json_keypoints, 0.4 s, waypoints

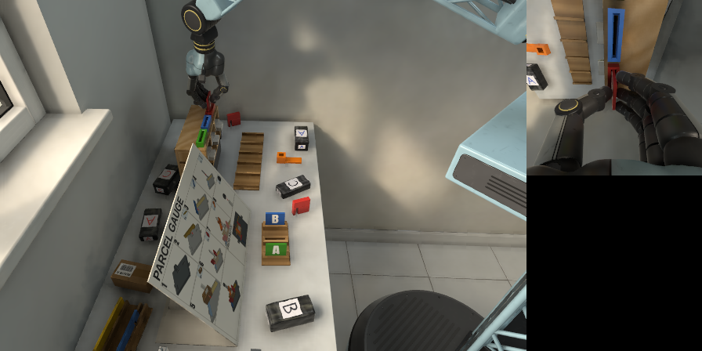R 921 274 257, 17 -7 -98, 69 72 7, 3, tips 0 -15 176, 30 11 178, 0 12 178, -30 12 178. Base. Camera 17 814 840, 57 -48 -67, -65 -76 0
{"arm": {"points": [899.9, 282.4, 374.7, 912.9, 265.7, 256.0, 928.8, 282.5, 257.7], "thumb": [0.0, -14.6, 175.6], "index": [30.3, 11.3, 178.3], "middle": [0.0, 11.9, 178.2], "ring": [-30.3, 12.0, 178.2]}, "base": [0.0, 0.0, 0.000]}

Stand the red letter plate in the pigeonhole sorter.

{"arm": {"points": [899.9, 282.5, 374.5, 905.4, 258.1, 255.0, 936.3, 290.5, 258.2], "thumb": [0.0, -25.3, 175.3], "index": [30.3, 21.8, 178.1], "middle": [0.0, 22.8, 177.9], "ring": [-30.3, 22.5, 178.1]}}
